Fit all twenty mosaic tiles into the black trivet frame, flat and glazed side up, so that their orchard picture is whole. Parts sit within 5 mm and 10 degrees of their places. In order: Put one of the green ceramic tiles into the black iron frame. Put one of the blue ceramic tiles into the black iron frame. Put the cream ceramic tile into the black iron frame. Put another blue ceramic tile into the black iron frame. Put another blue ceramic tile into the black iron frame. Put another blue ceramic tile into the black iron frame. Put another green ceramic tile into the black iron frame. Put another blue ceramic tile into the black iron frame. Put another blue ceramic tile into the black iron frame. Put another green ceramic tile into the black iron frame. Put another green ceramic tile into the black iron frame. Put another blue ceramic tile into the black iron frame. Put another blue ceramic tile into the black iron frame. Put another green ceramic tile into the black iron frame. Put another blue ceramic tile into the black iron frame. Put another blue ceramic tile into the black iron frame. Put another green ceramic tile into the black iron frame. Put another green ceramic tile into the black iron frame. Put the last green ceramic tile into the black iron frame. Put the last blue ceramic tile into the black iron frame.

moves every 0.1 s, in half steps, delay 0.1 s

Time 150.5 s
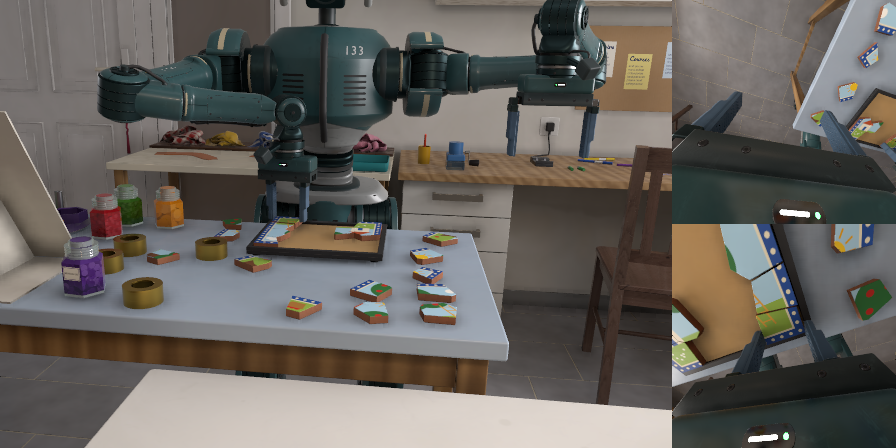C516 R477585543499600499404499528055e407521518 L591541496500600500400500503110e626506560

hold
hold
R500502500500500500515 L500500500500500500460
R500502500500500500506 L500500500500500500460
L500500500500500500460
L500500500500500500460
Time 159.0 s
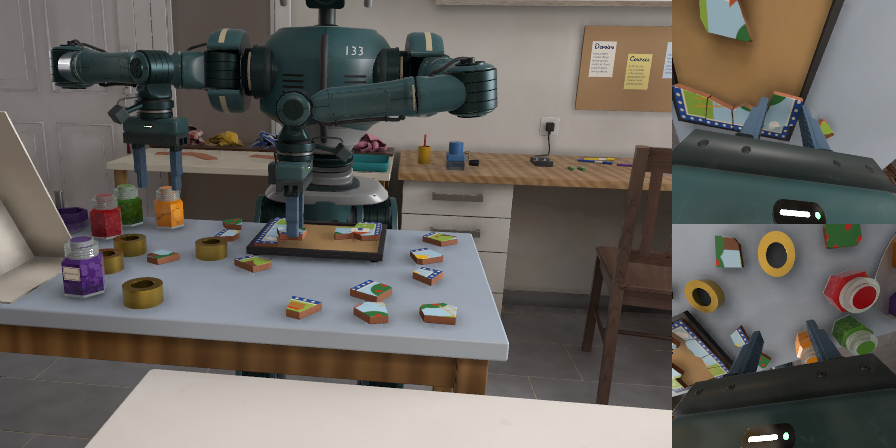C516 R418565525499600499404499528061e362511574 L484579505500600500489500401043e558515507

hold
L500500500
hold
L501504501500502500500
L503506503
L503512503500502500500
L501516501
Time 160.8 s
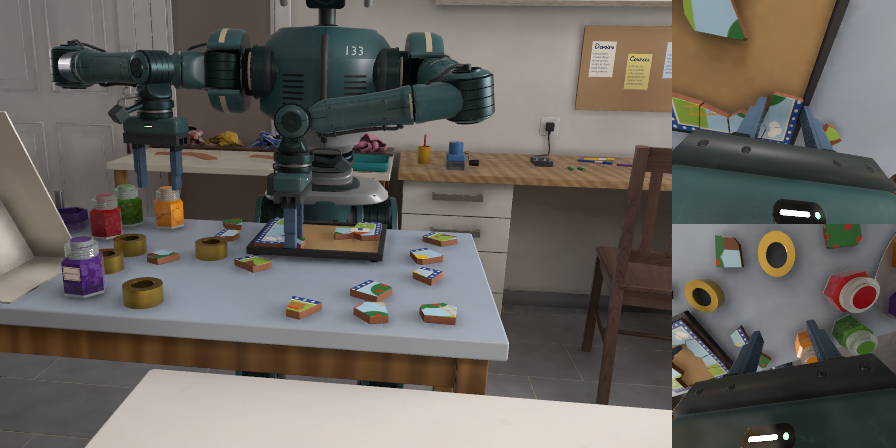C516 R418565525499600499404499528061e362511574 L484584506500600500487500401052e557518507

L500496500
L504484496500498500500
L514470492500492500500
L546464475500474500500e548472504
L580466456500454500500
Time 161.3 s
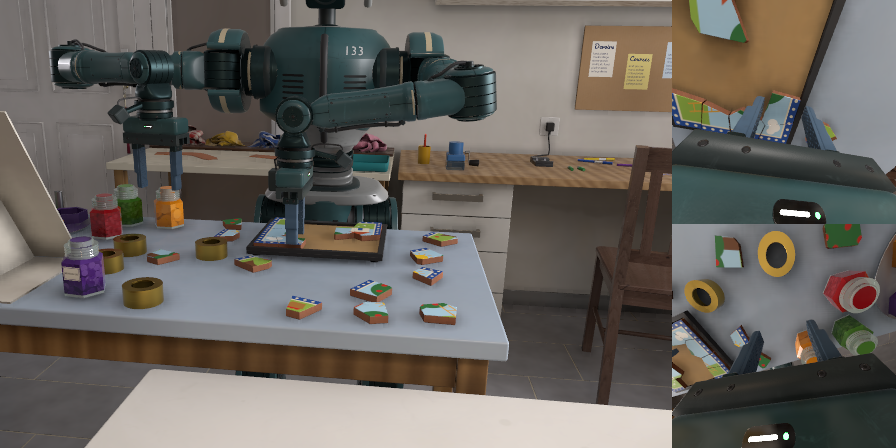C516 R418565525499600499404499528061e362511574 L485580505500600500490500401054e559516507

L602480441500440500500
L610496436500436500500
L613504433500434500500
L612508434500434500500
L610514436500434500500
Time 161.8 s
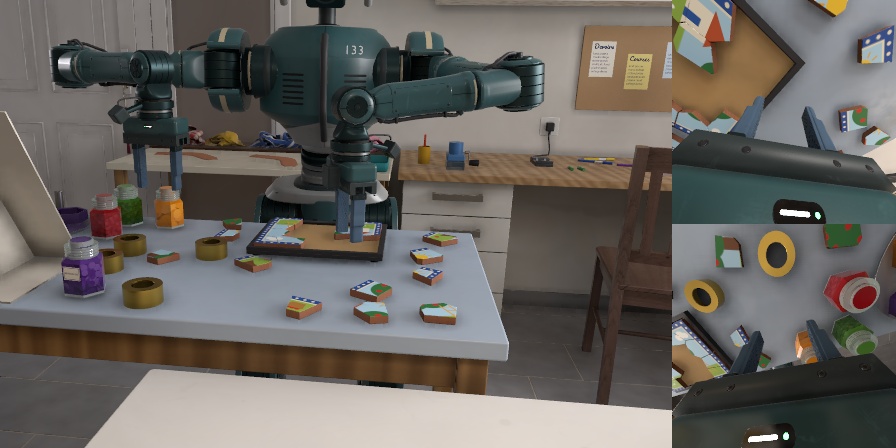C516 R418565525499600499404499528061e362510574 L511576490500600500542500409054e582513513

L606516440501438499500
L590516449500448497500
L569512462499460499500
L541508477499476499500
L520504489500490500500
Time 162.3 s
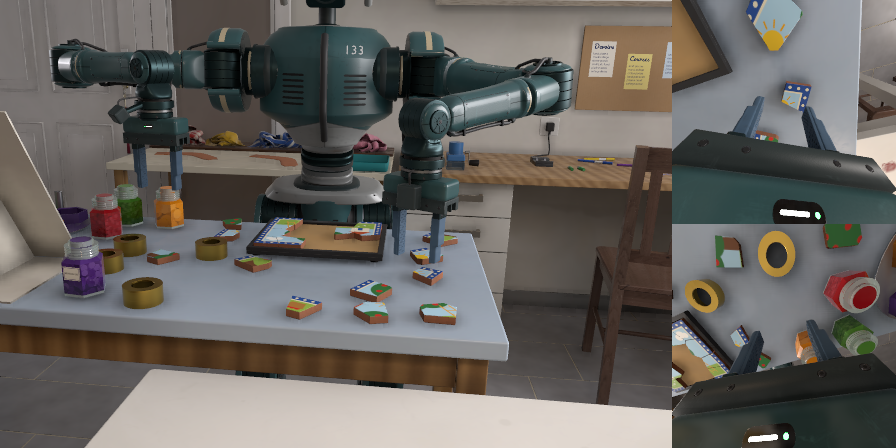C516 R418565525499600499404499528061e362510574 L536580475500600500582500442054e595515520

L506504497500496500500
hold
hold
hold
hold
L499506501
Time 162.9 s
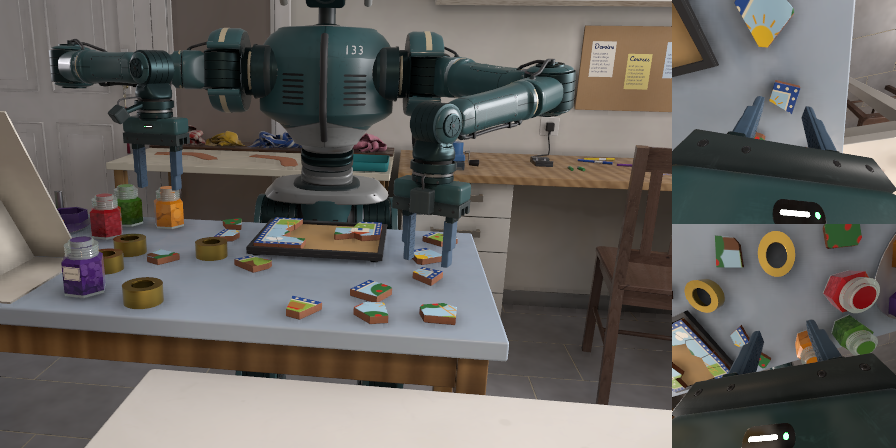C516 R418565525499600499404499528061e362510574 L538581474500600500585500447054e596515520

L499512501
L500522503
L500526503
L499522501
L499512499
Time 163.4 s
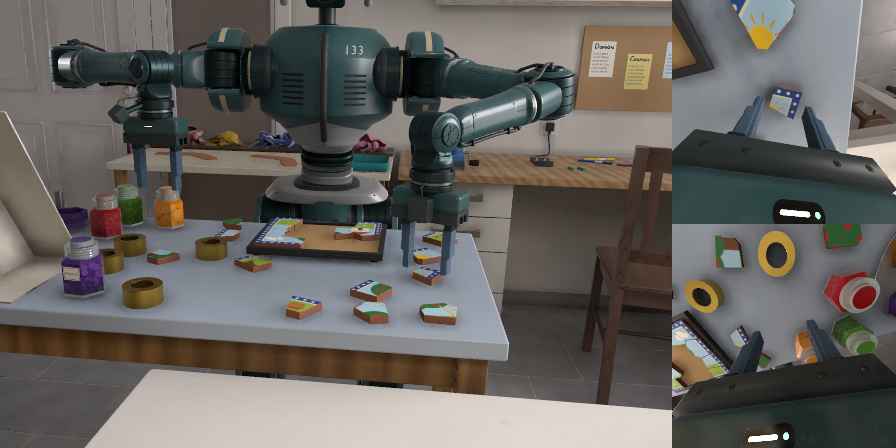C516 R418565525499600499404499528061e362510574 L538585474500600500585500447054e596517520

L500506500
hold
hold
hold
L500500500500500500481
hold
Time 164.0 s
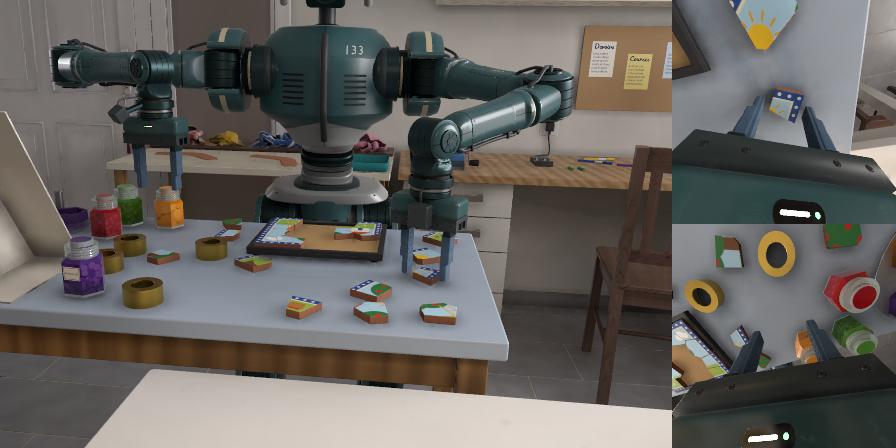C516 R418565525499600499404499528061e362510574 L538586474500600500585500447054e596518520

hold
hold
hold
hold
L500492500500502500494
L499480501500504500500
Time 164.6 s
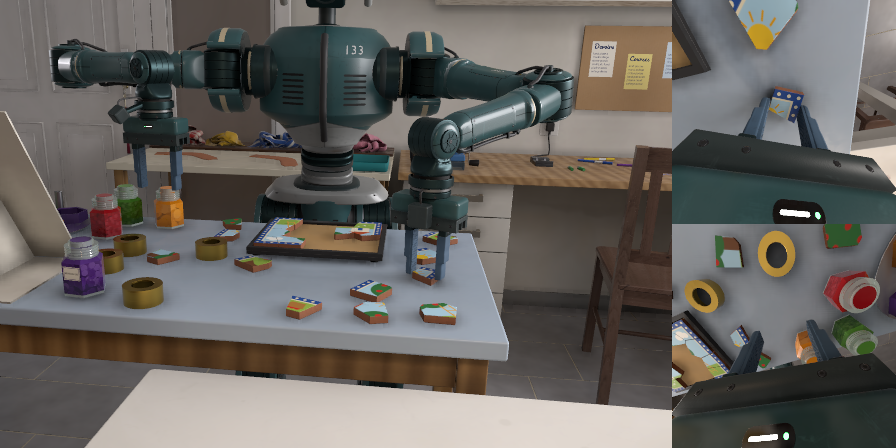C516 R418565525499600499404499528061e362510574 L538586474500600500584500447039e596518520

L487464515500518500500e503478500
L468452536500540500500e501468499
L451454556500562500500
L439470570500580500500
L433488575500588500500
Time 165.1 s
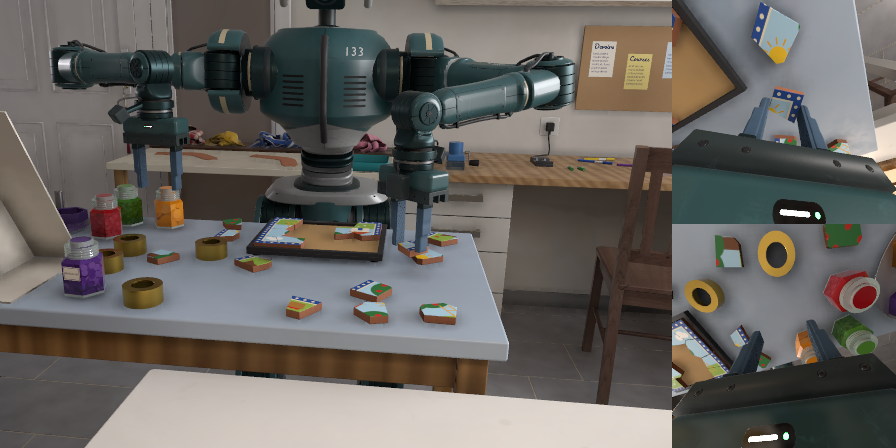C516 R418565525499600499404499528061e362511574 L530576483500600499560499420039e596513520

L432500576501588499500
L439506570503578500500
L452514554501562501500
L470516535501542501500
L486512517500520500500
